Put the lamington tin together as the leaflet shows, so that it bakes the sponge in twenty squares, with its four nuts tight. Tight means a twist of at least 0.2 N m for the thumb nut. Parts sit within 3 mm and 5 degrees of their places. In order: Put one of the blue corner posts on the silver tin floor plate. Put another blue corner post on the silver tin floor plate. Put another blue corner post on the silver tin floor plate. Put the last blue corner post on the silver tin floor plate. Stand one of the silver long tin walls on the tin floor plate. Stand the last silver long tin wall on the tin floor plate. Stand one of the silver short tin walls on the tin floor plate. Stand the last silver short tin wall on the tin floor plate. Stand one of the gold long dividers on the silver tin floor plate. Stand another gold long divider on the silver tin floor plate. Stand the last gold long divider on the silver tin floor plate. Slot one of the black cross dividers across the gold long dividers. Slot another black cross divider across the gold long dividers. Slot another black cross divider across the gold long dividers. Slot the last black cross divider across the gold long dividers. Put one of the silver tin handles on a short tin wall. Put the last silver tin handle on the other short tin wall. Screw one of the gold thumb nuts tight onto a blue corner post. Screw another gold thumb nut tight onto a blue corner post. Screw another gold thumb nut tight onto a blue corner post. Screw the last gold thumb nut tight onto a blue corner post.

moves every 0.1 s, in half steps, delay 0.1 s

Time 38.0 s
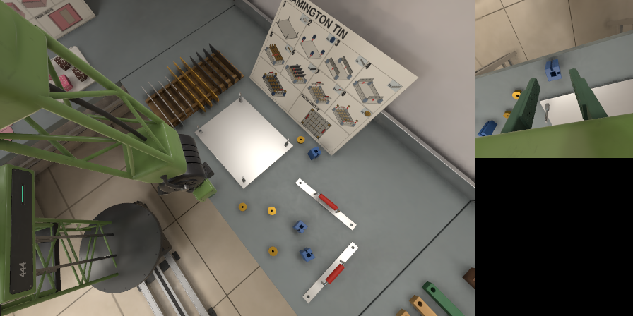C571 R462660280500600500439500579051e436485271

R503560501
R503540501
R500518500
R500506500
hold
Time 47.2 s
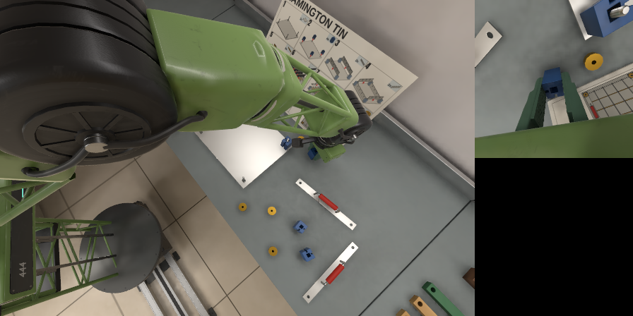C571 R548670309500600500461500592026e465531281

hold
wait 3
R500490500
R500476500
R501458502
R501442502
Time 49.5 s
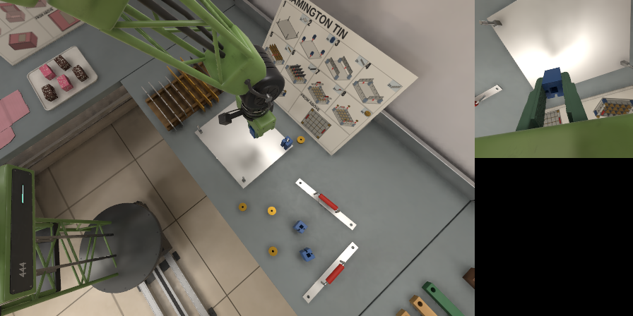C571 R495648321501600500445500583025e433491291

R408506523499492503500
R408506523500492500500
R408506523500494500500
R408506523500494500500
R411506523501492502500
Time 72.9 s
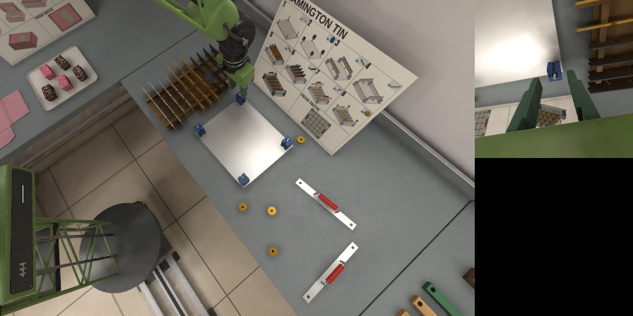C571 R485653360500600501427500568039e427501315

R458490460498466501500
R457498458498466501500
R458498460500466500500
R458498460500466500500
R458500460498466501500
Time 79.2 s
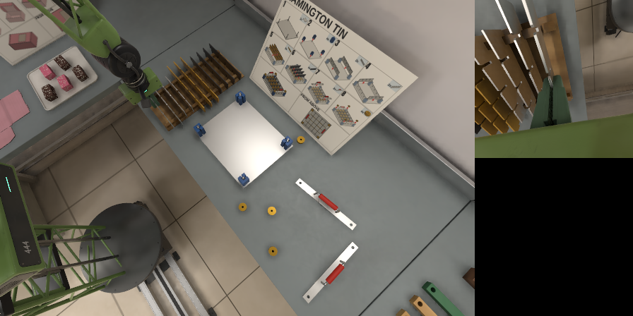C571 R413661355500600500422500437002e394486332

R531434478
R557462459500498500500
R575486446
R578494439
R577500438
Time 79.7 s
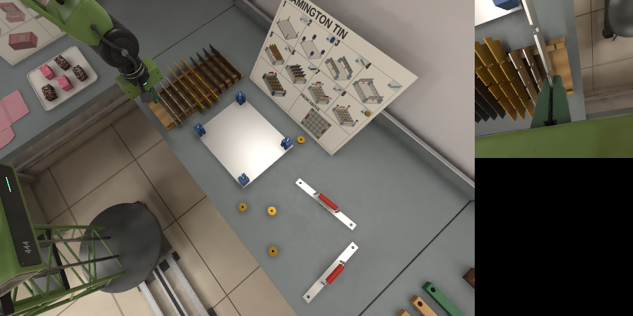C571 R425647346500600501423500436002e398475315

R578502439
R577500442500498500500
R577498442
R575500439
R577500438499500498500
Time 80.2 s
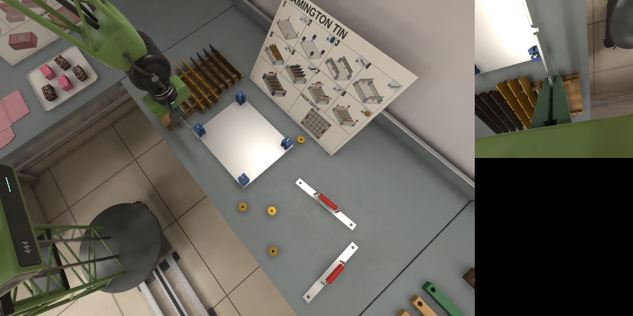C571 R446647330499600501423500436002e411477302

R578498439
R576498440
R576504440
R571514444
R549532462500498500500
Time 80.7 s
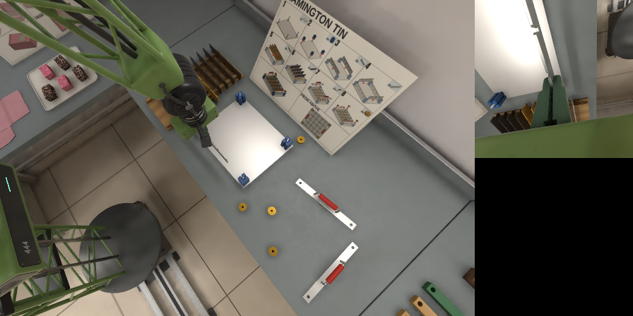C571 R466647314499600500423500436002e423481289

R524544482
R510542496499500498500
R502530499
R499514498
R500506500
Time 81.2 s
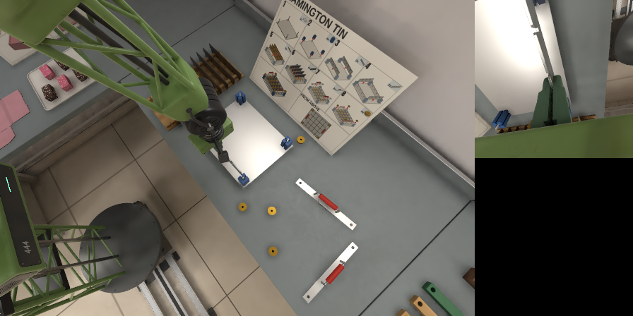C571 R471656310500600500424500435002e429487290

hold
hold
R500502500
R499504498
R499506498
R500504500
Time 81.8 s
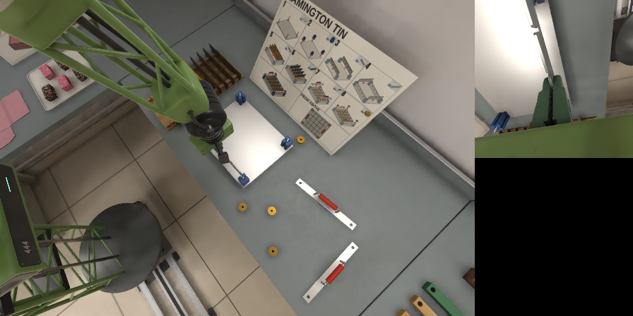C571 R471657310500600500424500435002e430488290

hold
hold
R500500500
hold
hold
R502502499
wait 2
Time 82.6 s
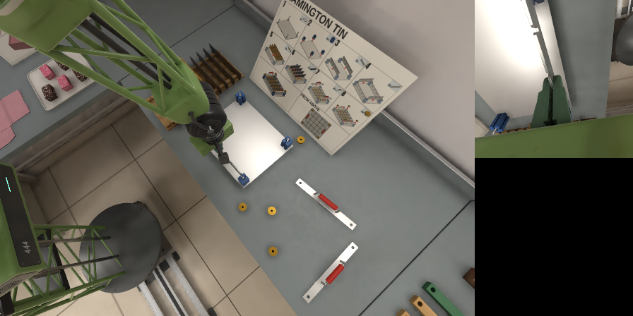C571 R471658309500600500424500435002e431489290

hold
R500500500500498500500
R499502498
hold
R500502500
R500504500
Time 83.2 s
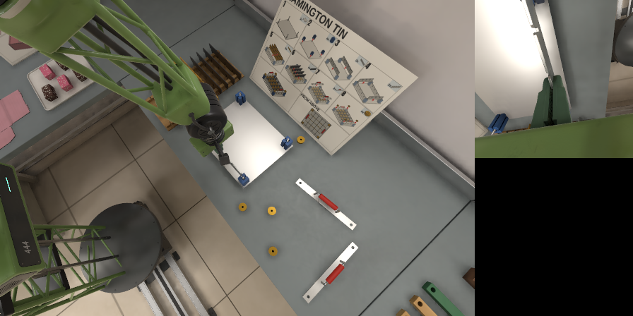C571 R471659309500600500424500435002e431489290

R500504500
hold
hold
R500502500
R500506500
R500508500
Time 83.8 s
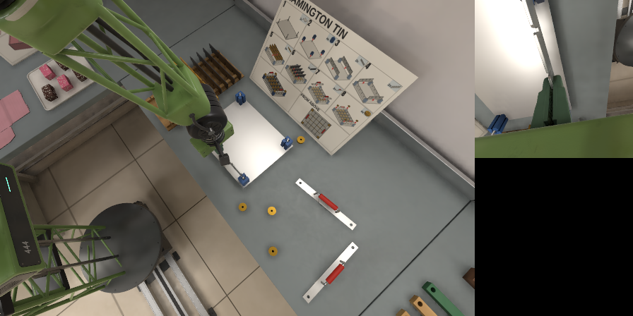C571 R471660309500600500424500435002e432490290

R498508501
hold
R500502500
hold
hold
R500504500
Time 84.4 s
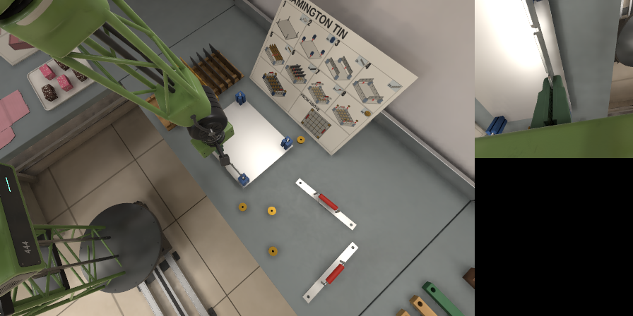C571 R471661309500600500424500435002e432491291

R500510500
R499514498
R499516498
R500516500
R500518500
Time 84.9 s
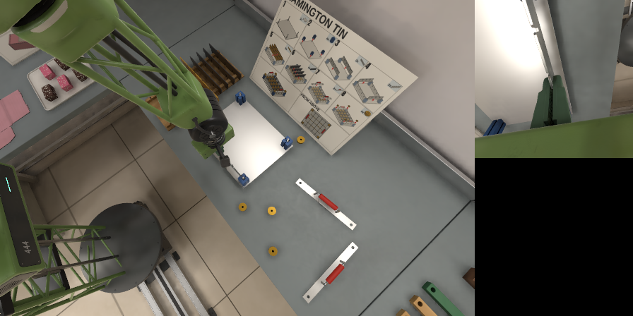C571 R471664309500600500424500435002e435493292

R500518500
R500516500
R500514500500500500500
R500510500
R500506500
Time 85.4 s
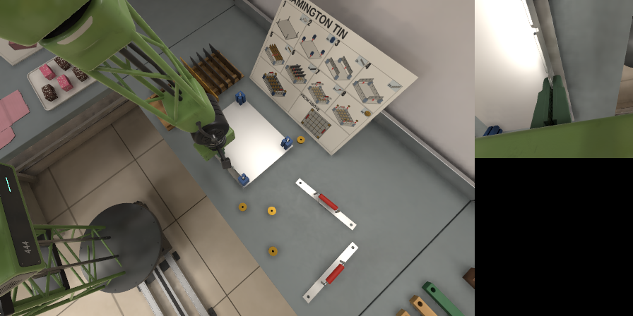C571 R471669309500600500424500435002e437497293

R500504500
hold
hold
R500502500500500500514
R500502500500500500511
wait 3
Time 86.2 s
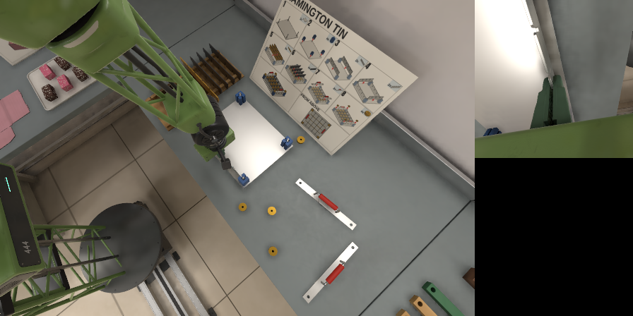C571 R471669309500600500424500435009e437497293

hold
hold
hold
hold
hold
R500488500
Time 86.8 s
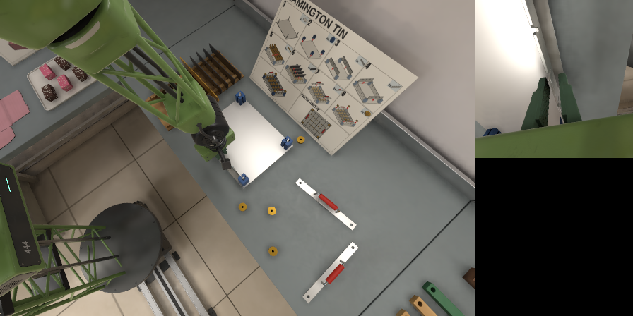C571 R471670309500600500424500435017e437497293

R500476500
R500458500
R497448502
R484440515
R465444531
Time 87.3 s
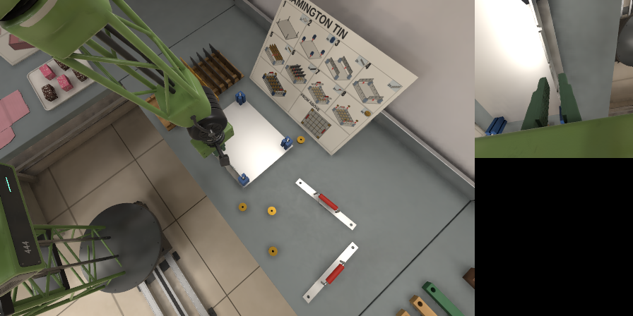C571 R471660310500600500424500435017e433491291

R449466551
R438490563
R434500568500502500500
R431500567
R429502564
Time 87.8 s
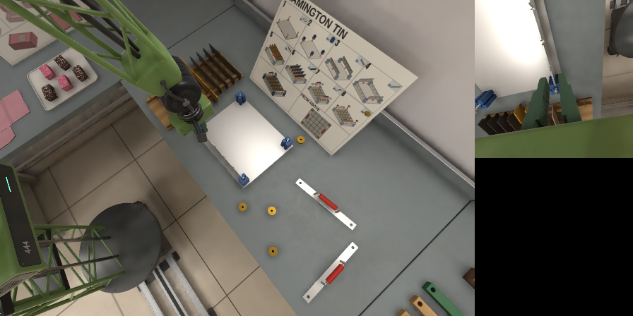C571 R456654325500600500424500436017e420484300

R432504564
R433500566
R431498567501502502500
R431500567
R430502565
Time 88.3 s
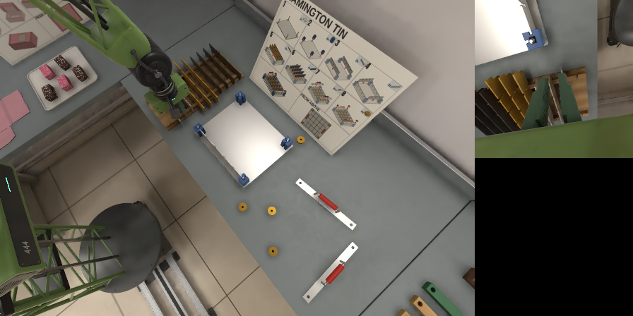C571 R435654344500600500423500436017e406482317

R430500565
R433502563500502500500
R444522554
R458544543
R477558524
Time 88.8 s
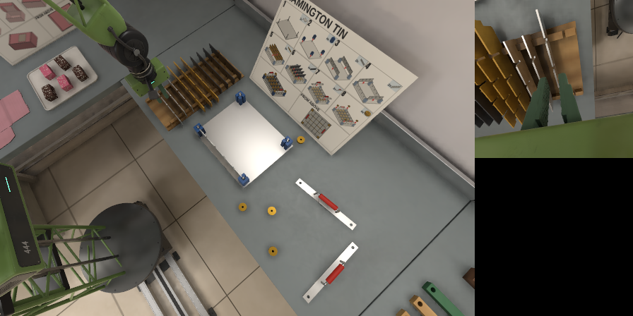C571 R420659359500600500422500437017e396486331

R491558508
R498546501
R500532500
R500514500
hold
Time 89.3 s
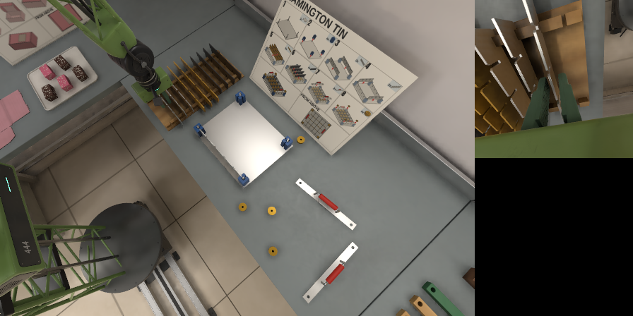C571 R418669360500600500422500437017e400494337

hold
R500500500500500500483
hold
hold
hold
hold
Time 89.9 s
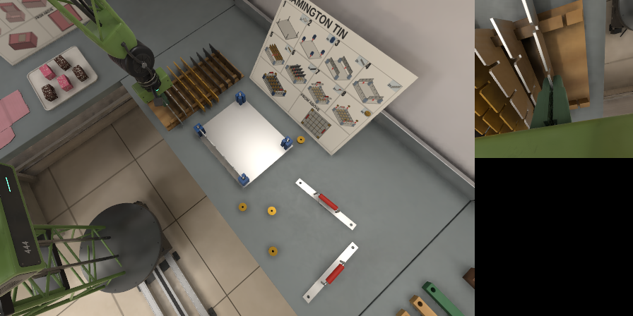C571 R418669360500600500422500437003e400494337

hold
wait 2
R500490500
R502476499
R501458497
R500444500
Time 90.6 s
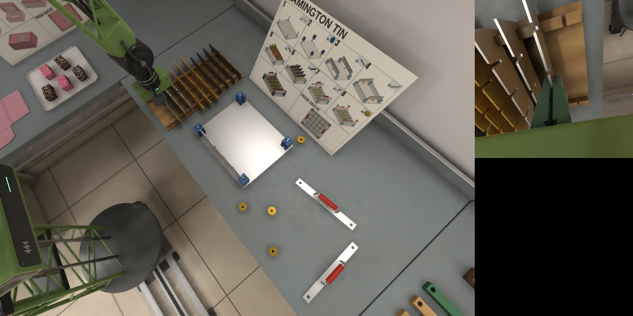C571 R419666360500600500422500437002e398490335

R498426501
R504416500
R532432491
R563458484
R584482480
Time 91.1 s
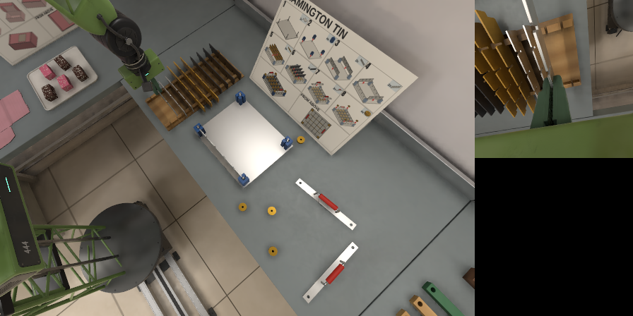C571 R421649359500600501422501437002e392479326

R589492480500498500500
R592500480
R593504479
R593500479
R593498479
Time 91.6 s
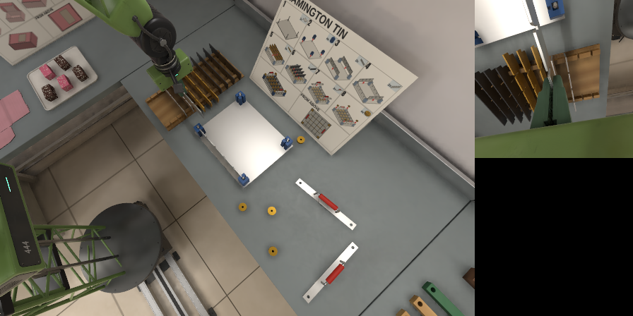C571 R447647353499600500423500436002e407483316

R593500479
R593502479500498500500
R593500482
R592500480
R593500479
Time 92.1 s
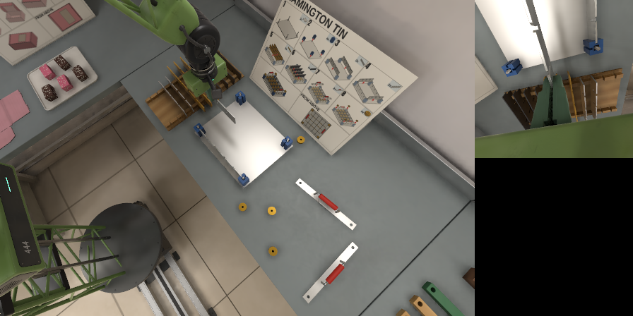C571 R469647349499600500423499436002e418488310

R594500481
R592500480
R590502479499498498500
R590504479
R584514480
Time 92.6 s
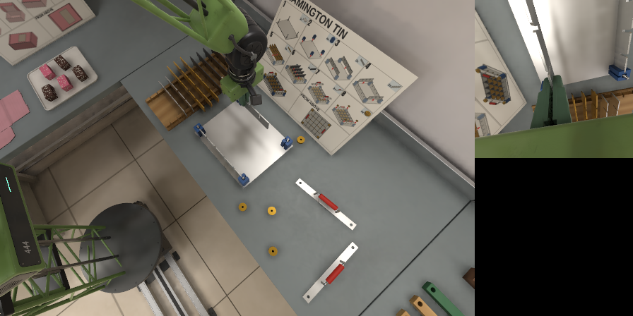C571 R494647343499600500424499435002e430496304

R556532488
R525548494
R506544501
R501530502
R500512500
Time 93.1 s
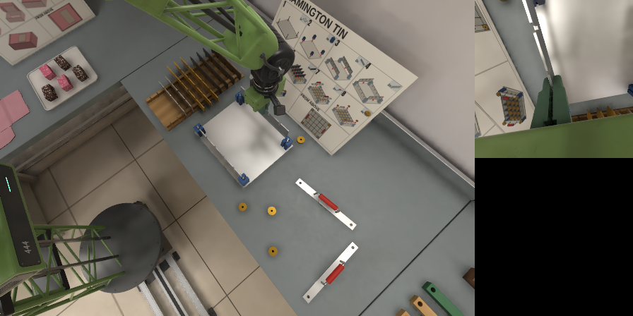C571 R507656340499600500424499435002e439506303

hold
R498500501
hold
hold
hold
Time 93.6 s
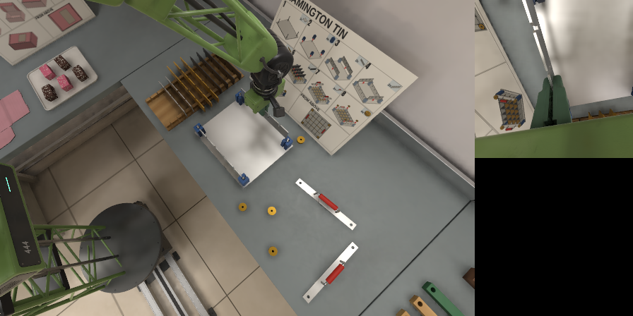C571 R507657340500600500424500435002e440507303

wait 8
R499502498
R499504498500502500500
R500504500
R500504500
hold
hold
